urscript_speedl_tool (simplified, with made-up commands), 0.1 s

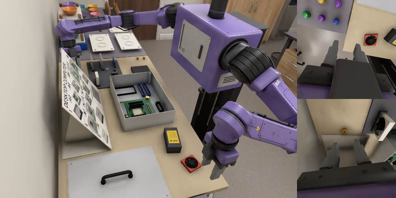R -335 629 989, 17 95 -27, 85 0 53, 36. L 238 570 391, 0 100 0, -33 0 94, 40. Base. Camera 740, 5 62 78, 100 -8 0

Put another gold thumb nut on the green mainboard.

right: speedl(in_tool([0.012, -0.004, 0.093, 0.00, 0.00, 0.00]), a=5)
right: rq_move(157)
left: speedl(in_tool([0.000, 0.000, 0.000, 0.00, 0.00, 0.00]), a=5)
left: rq_move(147)
set_base([0.000, 0.000, 0.00])
